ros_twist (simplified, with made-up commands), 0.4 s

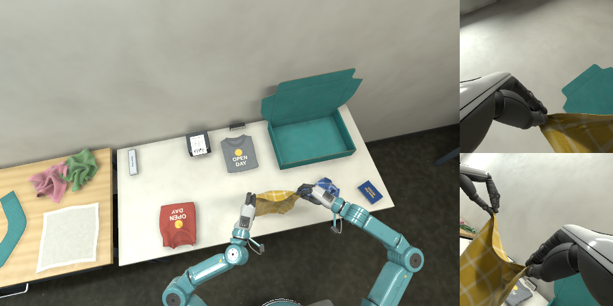R 663 -122 276, 41 59 -70, 65 35 67, 0, tips 14 39 125, 22 50 126, 3 48 126. L 670 76 336, 79 -33 -52, -48 20 -86, 0, tips 15 -39 126, 21 -49 125, 4 -48 126. Base. Camera 399 162 1344, 43 -3 -90, -18 -98 -5

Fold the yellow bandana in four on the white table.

right_twist: {linear: {x: 0.002, y: -0.004, z: 0.044}, angular: {x: -0.06, y: -0.50, z: -0.22}}
right_gripper: {position: 0.000}
right_thumb: {thumb_x: 0.000, thumb_y: 0.000, thumb_z: 0.000}
right_index: {index_x: 0.000, index_y: 0.000, index_z: 0.000}
right_middle: {middle_x: 0.000, middle_y: 0.000, middle_z: 0.000}
left_twist: {linear: {x: 0.004, y: 0.041, z: -0.042}, angular: {x: 0.02, y: 0.02, z: -0.03}}
left_gripper: {position: 0.000}
left_thumb: {thumb_x: 0.000, thumb_y: 0.000, thumb_z: 0.000}
left_index: {index_x: 0.000, index_y: 0.000, index_z: 0.000}
left_middle: {middle_x: 0.000, middle_y: 0.000, middle_z: 0.000}
cmd_vel: {linear: {x: 0.000, y: 0.000}, angular: {z: 0.000}}
